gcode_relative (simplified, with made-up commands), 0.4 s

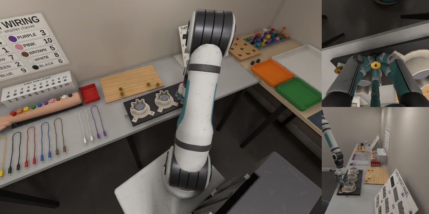R 419 -357 41, 12 -6 -99, 98 17 11, 19, tips 0 -16 146, 17 -6 146, 10 15 147, -11 15 146, -16 -5 146. Base. Head -37 54. Camera 1 140 816, 47 -36 -81, -60 -80 0

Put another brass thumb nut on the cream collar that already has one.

G91 G1 X0.0 Y0.0 Z0.0 A0.0 B0.0 C0.0 S21.1
M100 (thumb) 0.0 -9.2 3.9
M100 (index) 10.0 -4.0 5.0
M100 (middle) 8.0 11.1 6.1
M100 (ring) -8.1 9.2 6.1
M100 (little) -11.2 -1.9 5.2
